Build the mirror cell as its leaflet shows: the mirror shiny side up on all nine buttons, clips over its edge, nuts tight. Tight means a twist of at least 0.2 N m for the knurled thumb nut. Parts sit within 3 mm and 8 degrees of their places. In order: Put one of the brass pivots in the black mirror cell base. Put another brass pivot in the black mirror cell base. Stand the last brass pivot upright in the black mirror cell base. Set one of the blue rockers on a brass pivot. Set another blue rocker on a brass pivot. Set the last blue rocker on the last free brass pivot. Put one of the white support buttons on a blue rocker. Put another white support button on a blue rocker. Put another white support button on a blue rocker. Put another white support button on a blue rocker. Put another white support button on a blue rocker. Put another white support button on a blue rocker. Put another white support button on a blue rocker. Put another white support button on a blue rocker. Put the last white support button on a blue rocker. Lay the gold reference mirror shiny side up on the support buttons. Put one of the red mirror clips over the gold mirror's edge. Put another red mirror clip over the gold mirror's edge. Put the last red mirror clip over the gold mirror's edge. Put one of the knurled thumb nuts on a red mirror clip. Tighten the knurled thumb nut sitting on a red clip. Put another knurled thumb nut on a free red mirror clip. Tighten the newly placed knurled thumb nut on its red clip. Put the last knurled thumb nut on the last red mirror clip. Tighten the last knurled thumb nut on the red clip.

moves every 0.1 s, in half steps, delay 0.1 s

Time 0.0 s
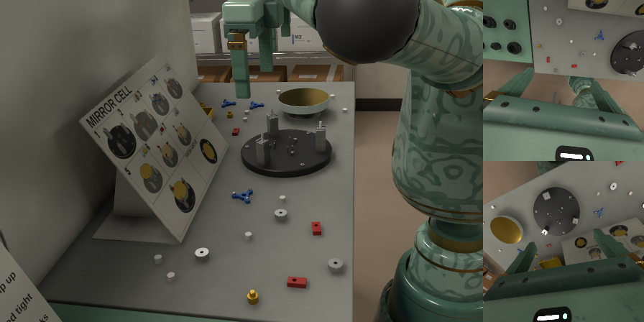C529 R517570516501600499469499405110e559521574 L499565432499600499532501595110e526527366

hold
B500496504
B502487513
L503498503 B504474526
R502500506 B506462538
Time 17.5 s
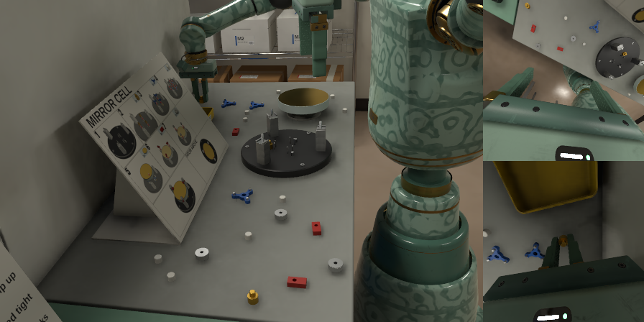C529 R459637613499600499402499519017e527566628 L523565449500600499494501600110e573527398

R569454420499514498500
R580466405499518498500
R581472400499518498500
R578476397500518497500
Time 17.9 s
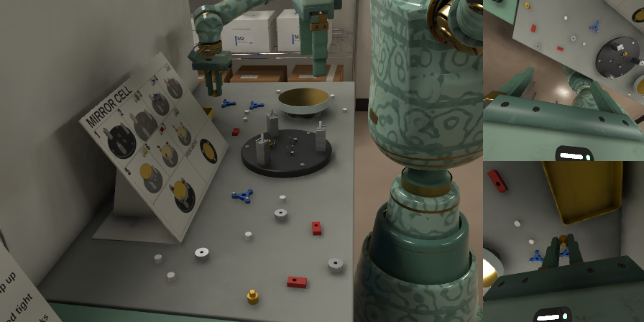C529 R473628596498600499405498530017e532560636 L523565449500600499494501600110e573527398

R575478396500518497500
R578480397499518498500
R582480399499518498500
R584480400499518498500
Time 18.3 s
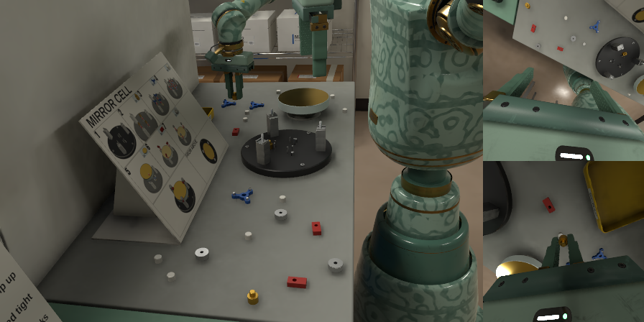C529 R488624575498600499409499542017e531558635 L523565449500600499494501600110e573527398

R583480403499518498500
R582480401499518498500
R585482399499518498500
R587486395500518500500e462518422
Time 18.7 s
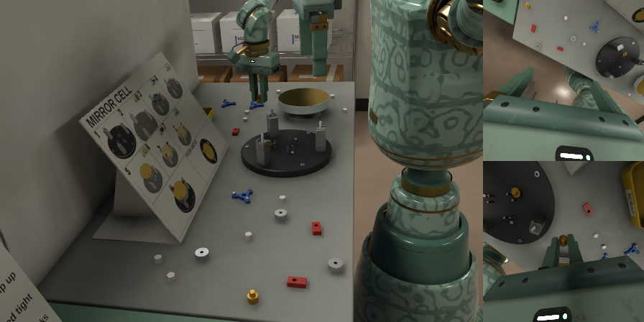C529 R505620555498600499415499553017e526558627 L523565449500600499494501600110e573527398

R581496397500518500500
R570524412499514498500
R553550433499512498500
R534558462
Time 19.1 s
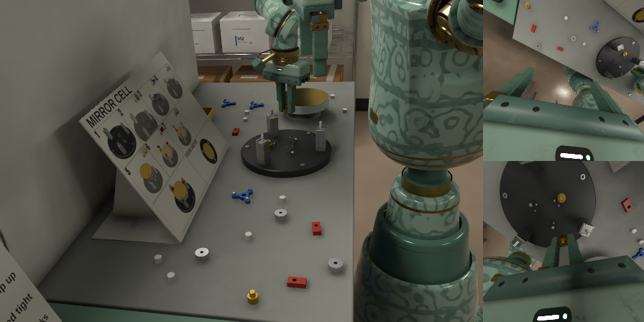C529 R521622535499600500422499563017e518563610 L523565449500600499494501600110e573527398

R517552483
R506540495
R502530499
R500516500
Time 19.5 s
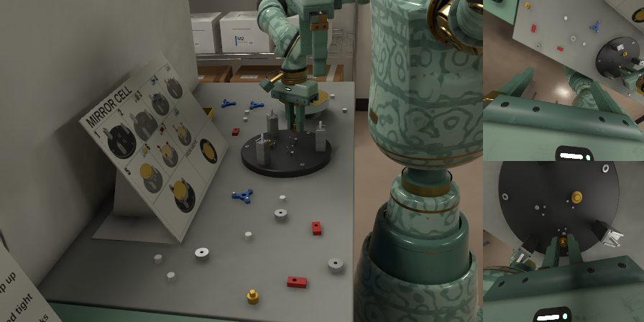C529 R524632531499600500423499564017e518571604 L523565449500600499494501600110e573527398

hold
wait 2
R500500503
R500504503
R500508503
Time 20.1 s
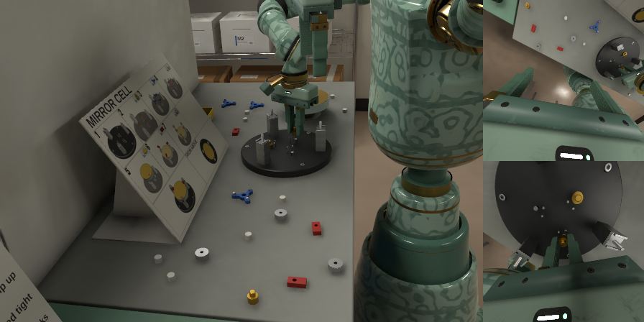C529 R524634531499600499423499564017e518572604 L523565449500600499494501600110e573527398

R501510502
R501510502
R501510502
R500508500
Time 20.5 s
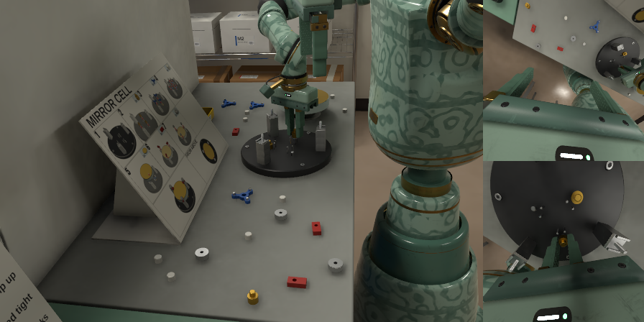C529 R524636532499600499423499564017e518573605 L523565449500600499494501600110e573527398

R500510500
R500510500
R500510500
R498510501
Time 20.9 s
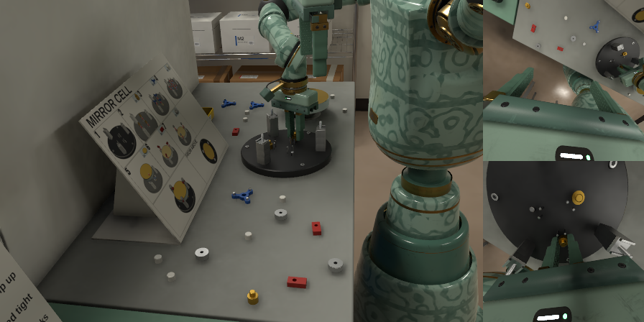C529 R524638531499600499423500564017e519575605 L524565449500600499494501600110e573527398

R498508501
R498506501
hold
hold
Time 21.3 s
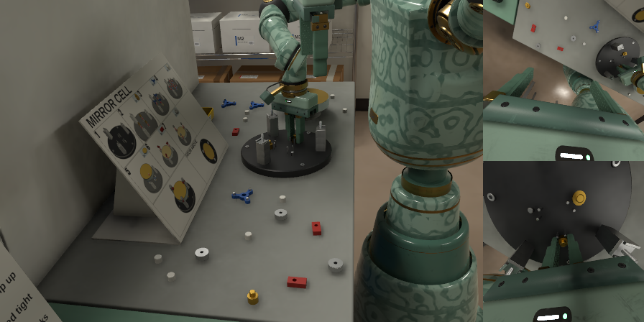C529 R524639531499600499423500564017e519575604 L524565449500600499494501600110e573527398

R500500500
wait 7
R500500500500500500514
R500500500500500500510
hold
hold
hold
hold
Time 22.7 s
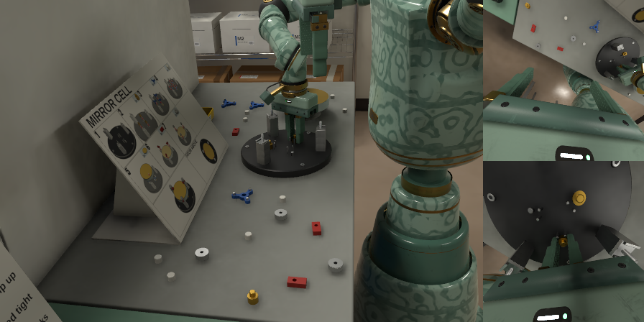C529 R524639531499600499423500564021e519575604 L523565449500600499494501600110e573527398

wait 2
R501496502 L500500500500500500497
R501488502 L496508493500502500500
R500476503 L490520485500506500489
R498450507 L482536468500510500500
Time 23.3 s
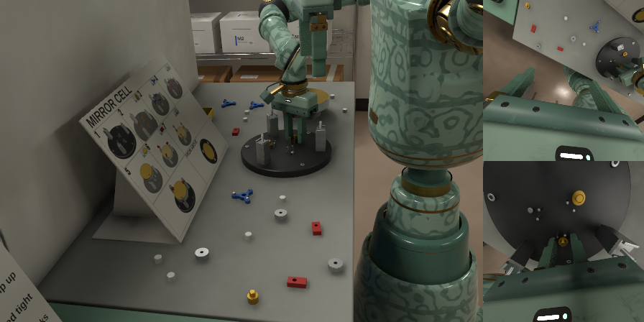C529 R524638532499600499423500564027e519575604 L523565449500600499495501600107e573528398

R495430519 L472550453500514500488
R489418550 L461568437500518500500
R484424581 L453578427498522501487
R477444604 L451584424498522501500
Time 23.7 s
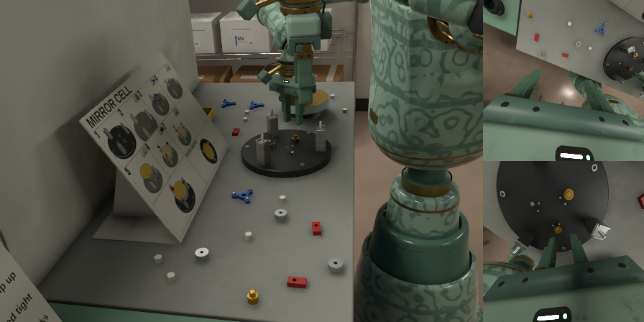C529 R522625536498600499423499564027e519566610 L517576439500600499504501600087e574536395

R475466614 L452584426500522503488
R476476618 L452584426500524503500
R478476622 L451584424500524503484
R475478624 L449584425498524501500
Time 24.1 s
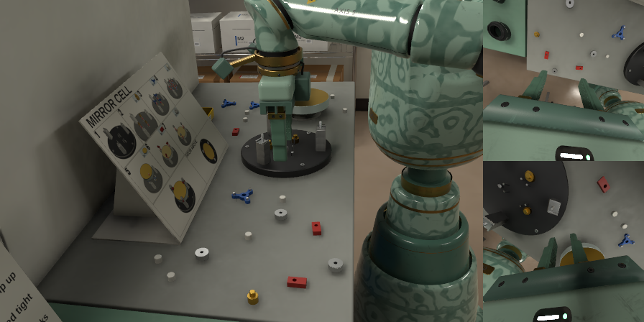C529 R517616559498600499423500564027e529558632 L507594424500600500521500598062e573546393

R474480625 L450586427498522501488
R474482623 L451590431500522503500
R477480617 L459596438500520503500
R481482603 L468598451500516503500e469528513
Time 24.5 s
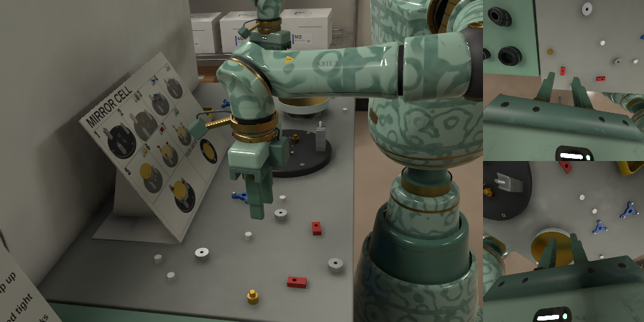C529 R512612584499600499423500564027e547555650 L497612409500600500537500593034e568552394

R487488588 L476594468498510504500
R490494563 L485578481498506504500
R495496538 L495560491
R498496517 L497542497
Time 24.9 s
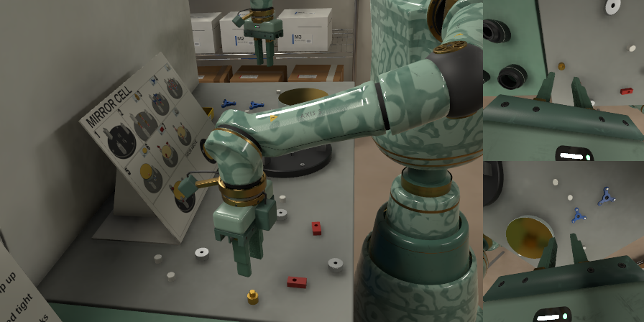C529 R509609602499600499423500564027e559554657 L492631402500600500544500590034e562558397

R499498506 L498528501
L500514503
hold
hold
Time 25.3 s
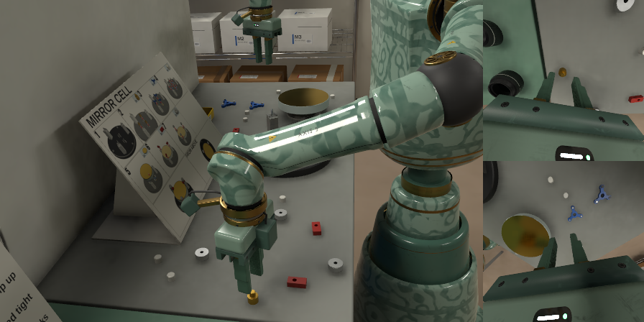C529 R508609604499600499423500564027e560554658 L491638401499600500545501589034e561561397

hold
hold
L499510498
L500520497499500498500
L500530497
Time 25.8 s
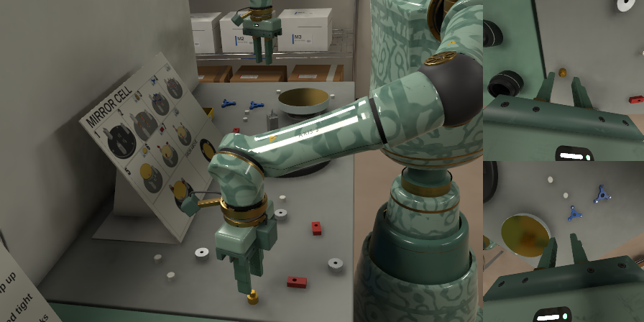C529 R509609604499600499423500564027e560554658 L491639401499600500545501589034e561561397

L500532500
L500530500
L500522500
L500512500
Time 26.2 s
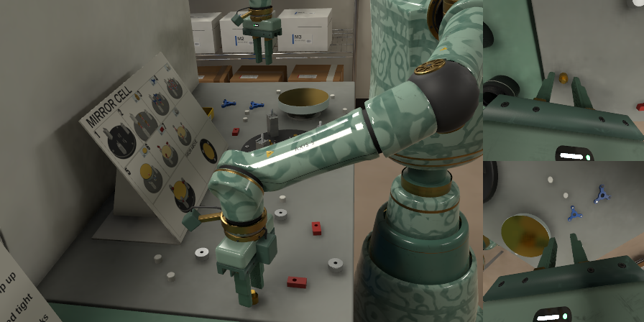C529 R508609604499600499423500564027e560554658 L491645401500600499545501589034e559564399

hold
hold
L500500500500500500466
hold
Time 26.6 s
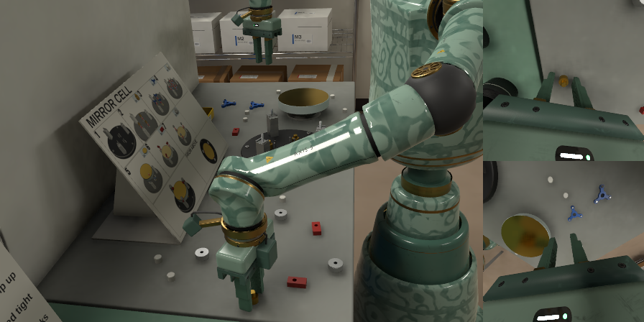C529 R509609604499600499423500564027e560554658 L491647401500600499545501589034e559565399

hold
hold
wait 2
L500488500
L502474506498502501500
